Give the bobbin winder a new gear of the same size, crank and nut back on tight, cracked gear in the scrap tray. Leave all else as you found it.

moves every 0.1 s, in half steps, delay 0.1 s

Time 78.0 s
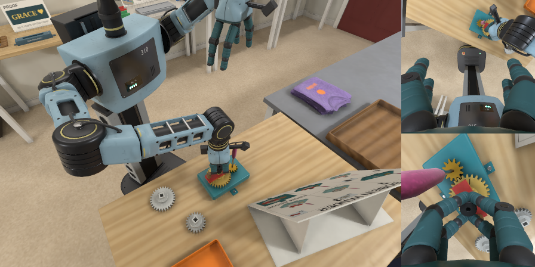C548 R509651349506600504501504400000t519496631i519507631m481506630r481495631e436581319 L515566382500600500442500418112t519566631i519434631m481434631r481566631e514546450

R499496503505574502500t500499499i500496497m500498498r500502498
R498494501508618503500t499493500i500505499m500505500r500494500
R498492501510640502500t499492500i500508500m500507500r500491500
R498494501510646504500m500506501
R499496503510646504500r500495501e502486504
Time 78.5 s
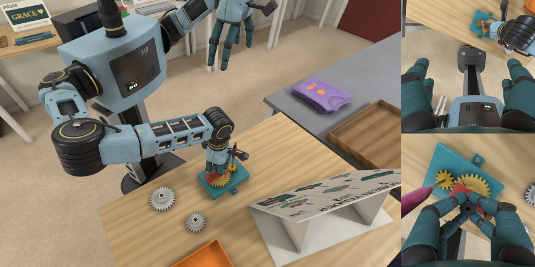C548 R509651349506600504446507416003t518490631i519509630m481510630r481491630e436580319 L516566382500600500442500418112t519566631i519434631m481434631r481566631e514546450

R499498503509646507500
R499498503509646507500
R498498501509646507500m500501500
R498498501511648506500
R498500501511648506500
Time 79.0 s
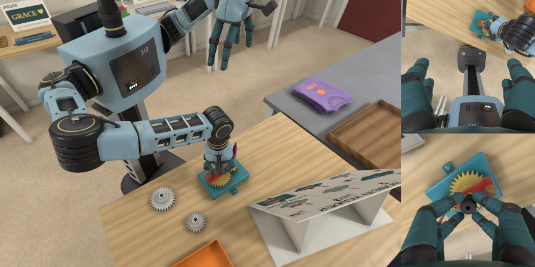C548 R509650349507600505401506512012t518486631i519514631m481513631r481486631e436577319 L516566382500600500442500418112t519566631i519434631m481434631r481566631e514546450

R498500501509648507500e505488507
R499498503509646507500
R499498503509646507500
R499500503509646507500
R498502501509646507500e506482510
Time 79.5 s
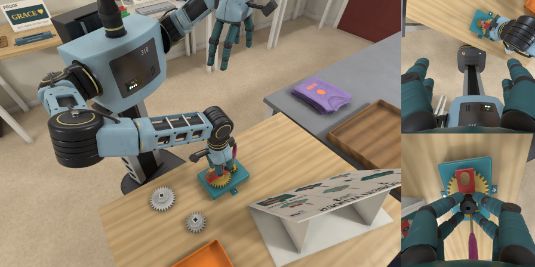C548 R509650349507600504467498594012t518486631i519514631m481514631r481486631e436575320 L515566382500600500442500418112t519566631i519434631m481434631r481566631e514546450

R498502501509646507500
R498504501509648507500
R499502503507620506500
R499502503503574503500
hold
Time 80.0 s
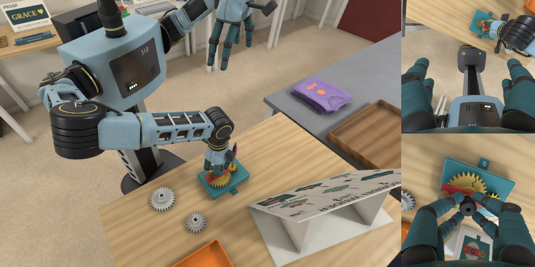C548 R509651349506600504568493573012t518486631i519514631m481514631r481486631e438571322 L515566382500600500442500418112t519566631i519434631m481434631r481566631e514546450

hold
hold
hold
Rt500504501i500495500m500495500r500506500
hold
Rt500504500i500495500m500495500r500506500
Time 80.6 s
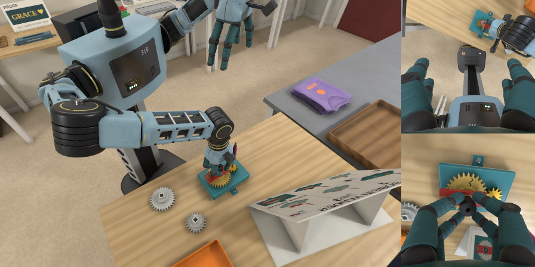C548 R509651349506600504577493563009t518488631i519513631m481512631r481488632e438570323 L515566382500600500442500418112t519566631i519434631m481434631r481566631e514546450

Rt500506500i500495500m500495500r500506500
Rt500506500i500495500m500495500r500505500
Ri500495500m500495500
R498498501500474500500t500502498i500496498m500495498r500506497
R498498501497426497500t500505496i500491495m500491495r500510494
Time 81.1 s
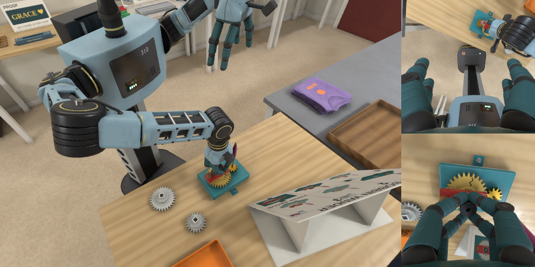C548 R509651349506600504577493564000t518493632i519507632m481507632r481493632e438570323 L515566382500600500442500418112t519566631i519434631m481434631r481566631e514546450

R500498500494382496500t500507495i500489494m500488493r500513493
R499498503491360495500t500510495i500486493m500485492r500516492
R499500503491354495500t500511496i500484493m500484493r500517492
R499498503491354493500t500511496i500484492m500484492r500518491e503516497
R498500501491354493500m500484492
